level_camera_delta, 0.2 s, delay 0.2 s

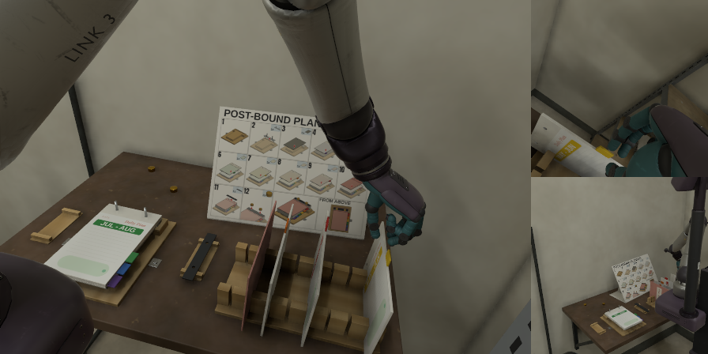R 232 375 434, -2 100 0, 97 2 -23, 12, tips 15 33 124, 24 60 125, 6 61 125, -10 40 66, -21 39 59. Base. Camera 592, 4 53 84, 100 -7 0

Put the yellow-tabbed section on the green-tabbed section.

R521519495499500495499t500500500i501500500m500500500r500500500l500500500 B500500500
